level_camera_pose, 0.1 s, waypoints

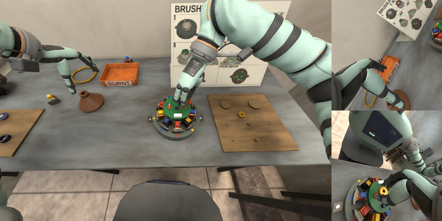R 57 263 210, 1 100 0, -72 1 -70, 18, tips 12 24 105, 21 54 105, 6 55 105. L -247 227 262, 0 100 0, -31 0 -95, 81, tips 13 10 103, 18 -89 104, 3 -90 105. Base. Head 3 41. Camera 1230, -1 84 54, 100 1 0
R514566302501600500428501430018t500500500i500500500m500500500 L438557315500600500469500405081t500500500i500500500m500500500 B500500500 E500500

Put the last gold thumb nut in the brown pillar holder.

R520564303501600500417501444004t502516495i499492498m499493497 E501504
